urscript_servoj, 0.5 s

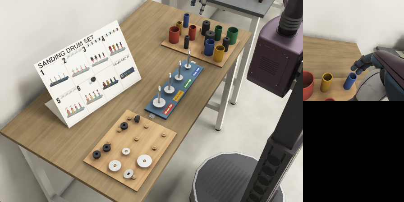R joints 105 61 -117 100 57 -43 87, 585 -271 177, 18 30 -94, 91 -40 5, 66, tips 13 -2 104, 20 76 105, 5 77 105, -8 34 55, -18 33 50. Torso joints 730. Base. Camera -213 974 1107, 44 -50 -74, -75 -66 0
servoj([1.8270, 1.0692, -2.0440, 1.7443, 1.0008, -0.7574, 1.5195])
rq_move(47)
set_thumb([0.013, -0.002, 0.104])
set_index([0.020, 0.076, 0.105])
set_middle([0.005, 0.077, 0.105])
set_ring([-0.008, 0.034, 0.055])
set_little([-0.018, 0.033, 0.050])
set_torso([0.730])
set_base([0.000, 0.000, 0.0000])

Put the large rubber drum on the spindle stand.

servoj([1.8757, 1.1539, -2.0889, 1.7730, 1.2506, -0.6031, 0.9321])
rq_move(85)
set_thumb([0.013, 0.005, 0.105])
set_index([0.020, 0.074, 0.105])
set_middle([0.005, 0.074, 0.105])
set_base([0.000, 0.000, 0.0001])
